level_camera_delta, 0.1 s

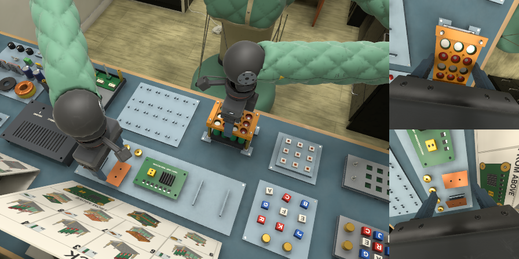R -216 627 288, 0 100 0, -37 0 -93, 78. L 95 625 406, 0 100 -1, 38 1 92, 79. Base. Camera 698, -1 86 52, 100 1 0

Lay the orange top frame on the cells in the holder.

R500500500 L501503500500500500490 B500500500
